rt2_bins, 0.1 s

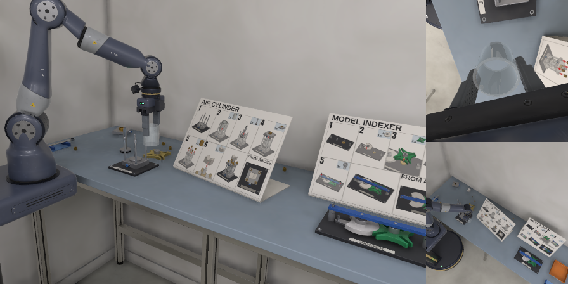R 347 -272 180, 0 0 -100, 99 16 0, 57. Base. Camera -584 -1074 523, 82 48 -30, 52 -85 5

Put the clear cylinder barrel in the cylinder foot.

0 135 147 132 128 128 122 137 128 128 128
